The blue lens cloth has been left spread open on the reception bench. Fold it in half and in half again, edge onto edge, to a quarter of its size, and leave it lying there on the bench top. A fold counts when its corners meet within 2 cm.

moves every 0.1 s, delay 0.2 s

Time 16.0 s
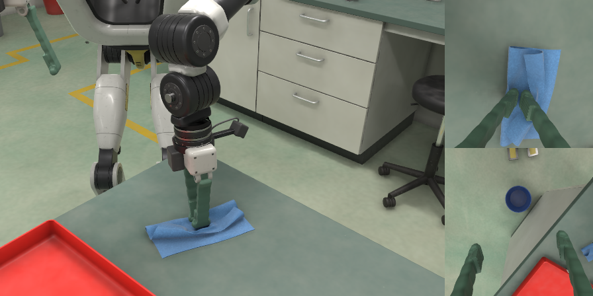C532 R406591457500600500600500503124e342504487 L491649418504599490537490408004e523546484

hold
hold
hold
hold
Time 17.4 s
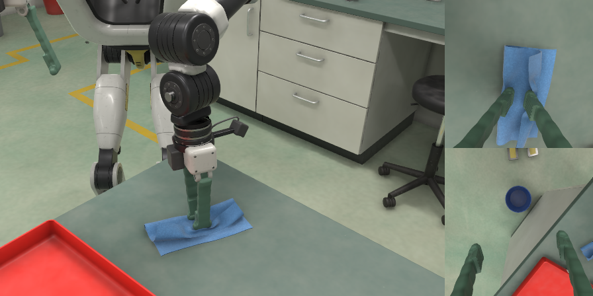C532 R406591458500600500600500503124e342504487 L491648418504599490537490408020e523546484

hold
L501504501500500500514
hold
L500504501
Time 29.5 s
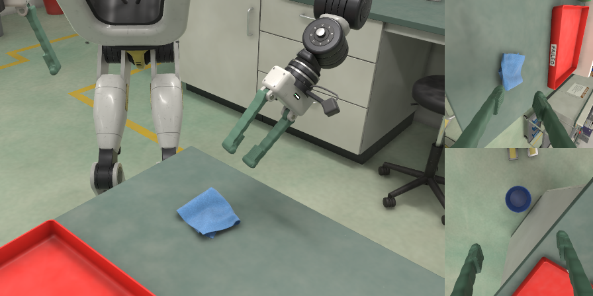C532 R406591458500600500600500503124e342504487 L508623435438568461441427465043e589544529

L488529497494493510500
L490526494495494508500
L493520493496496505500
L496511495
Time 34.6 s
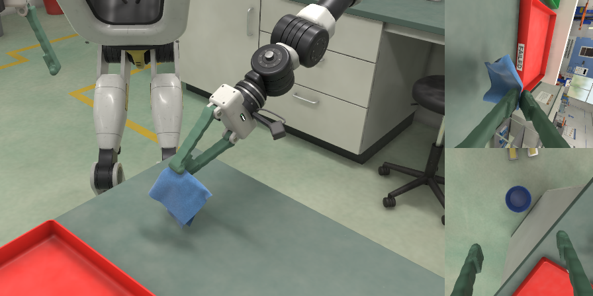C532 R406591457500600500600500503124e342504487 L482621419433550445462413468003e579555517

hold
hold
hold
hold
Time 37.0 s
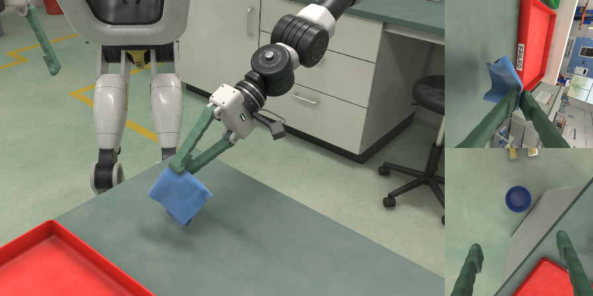C532 R406591457500600500600500503124e342504487 L482621419433550445462413468003e579555517

hold
hold
hold
hold
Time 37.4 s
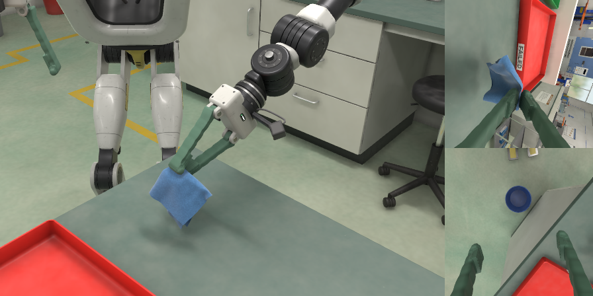C532 R406591457500600500600500503124e342504487 L482621419433550445462413468003e579555517

hold
hold
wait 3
L499500497501500504500
L497500494501500509500
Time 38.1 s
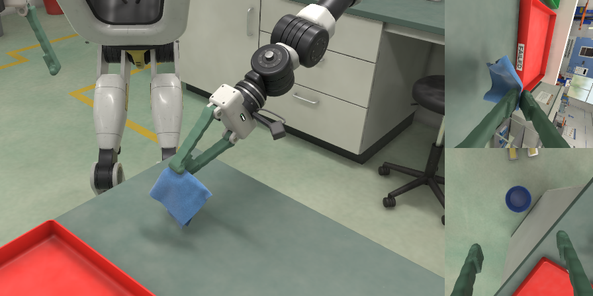C532 R406591457500600500600500503124e342504487 L482621419433550445462413468003e579555517

L497502493502500513500
L498504494502499515500
L500506497502498517500
L503508501501498517500
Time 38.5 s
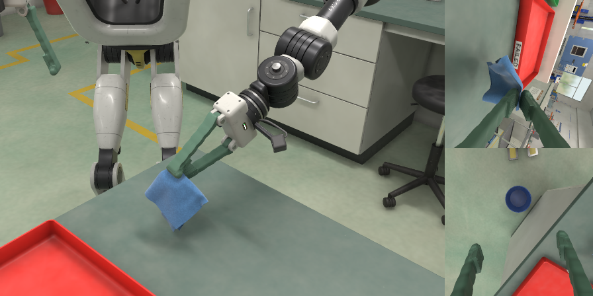C532 R406591457500600500600500503124e342504487 L480621416427541446474410466003e578559517

L507509505501498513500
L511509508501498510500
L513508511500499506500
L513509514500499503500
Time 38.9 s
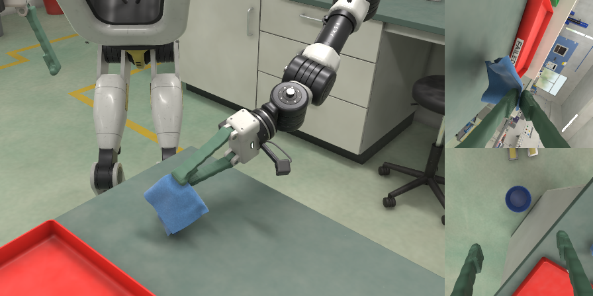C532 R407591457500600500600500503124e342504487 L482624417421527445495407463003e578569520

L512508514
L511509514500500499500
L509507512499501499500
L507506510499501499500
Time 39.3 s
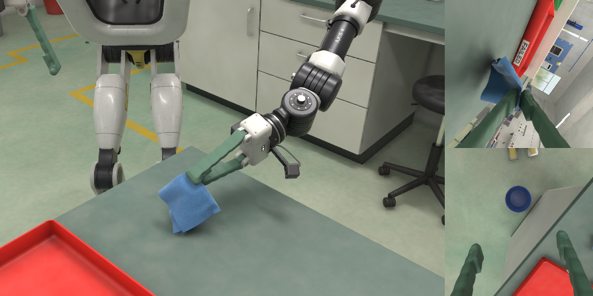C532 R406591457500600500600500503124e342504487 L488628423421524444499407463003e581572526

L503504506
hold
hold
hold
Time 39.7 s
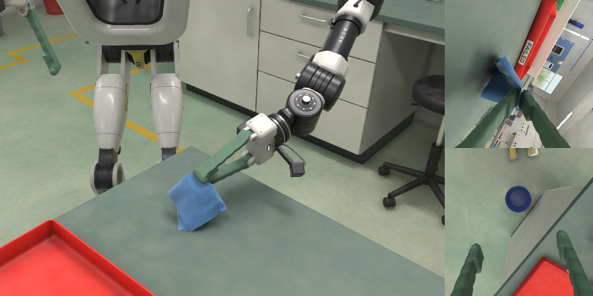C532 R406591457500600500600500503124e342504487 L490630426421524444497407464003e583572529

hold
hold
hold
hold
hold
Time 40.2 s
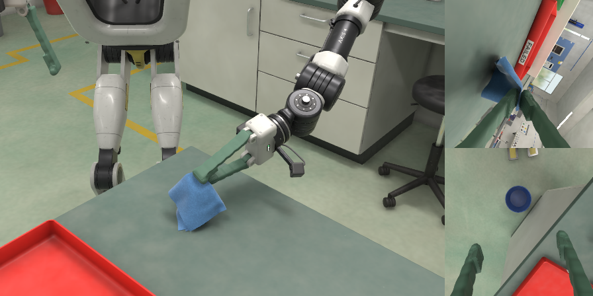C532 R406591457500600500600500503124e342504487 L490630426421524444497407464003e583572529

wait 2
L504503503501500500500e502496500
L509506507501500499500
L512508510500500498500
L512510511500500496500
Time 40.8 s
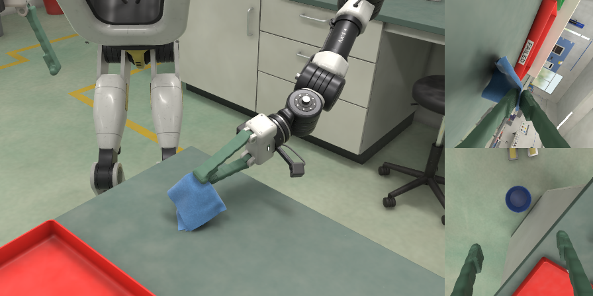C532 R406591457500600500600500503124e342504487 L491631427421525444497407463003e583571529

L511513512500501493500
L509513512500502489500
L506513512500502486500
L504512511499502484500
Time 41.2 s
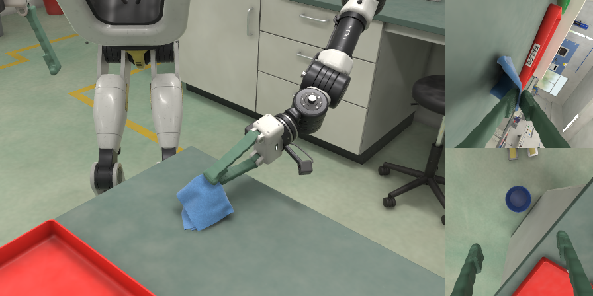C532 R407591457500600500600500503124e342504487 L496635431422530445491408463003e586569532

L503514511500502482500
L502514510501502483500
L501511508502501486500
L501508506502501489500
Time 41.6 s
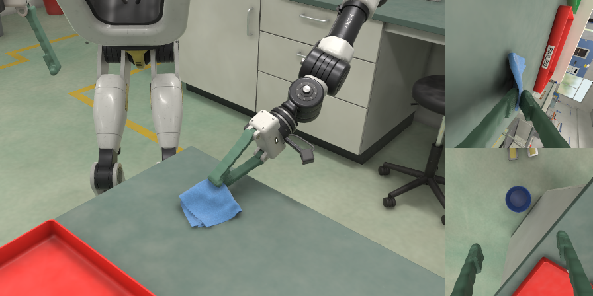C532 R406591457500600500600500503124e342504487 L498641436429546446469412464003e588564533

L500504503
hold
hold
L500500500
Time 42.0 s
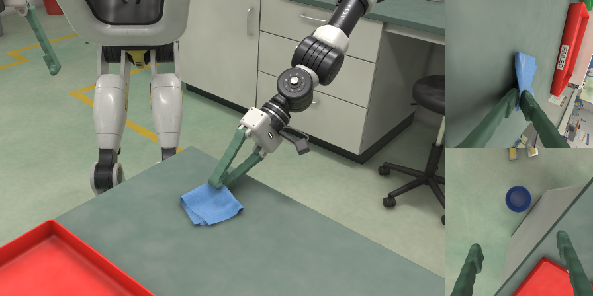C532 R406591457500600500600500503124e342504487 L498644439437558448456418463003e588561532

hold
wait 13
L500499500504500494523
L500498500508499489525e494482484
L501496501510500487500
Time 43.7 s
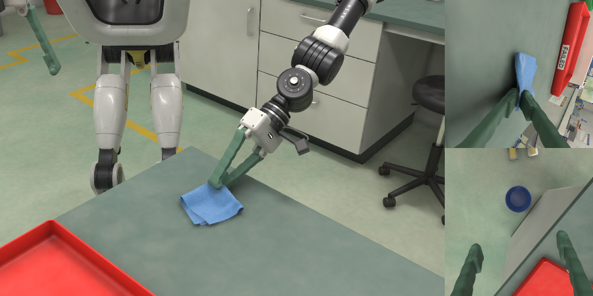C532 R406591457500600500600500503124e342504487 L498645439437559449455419462003e588561532

L504498504511500487500
L508497507511500487500
L510494507511500487508
L509487503510502486500
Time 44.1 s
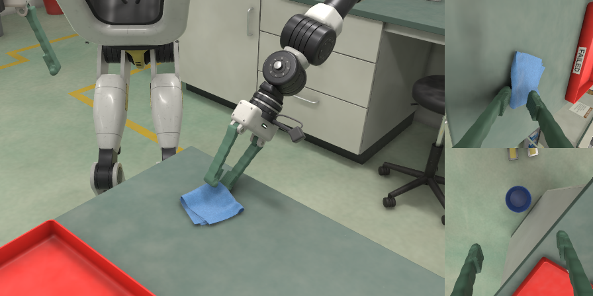C532 R406591457500600500600500503124e342504487 L499644440450576458442435452028e585554525

L507483499510505486510
L505484495510506486500
L503488493510506485515
L499493490509506485500
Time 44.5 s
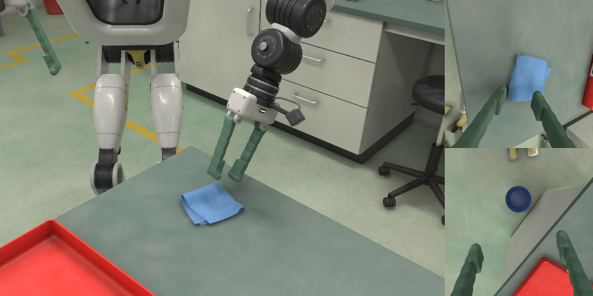C532 R406591457500600500600500503124e342504487 L503638441464589472429454447046e580545516

L495497488509506485518
L492500485509505485500
L491500482509505486515e439485462
L492505481509505486500
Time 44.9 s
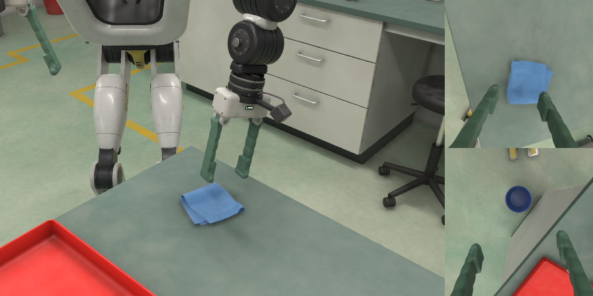C532 R407591457500600500600500503124e342504487 L502635437482597486417477449071e564537502

L494509479509506486510
L495513480508505488500
L496513482505504490500
L498508489502502494500
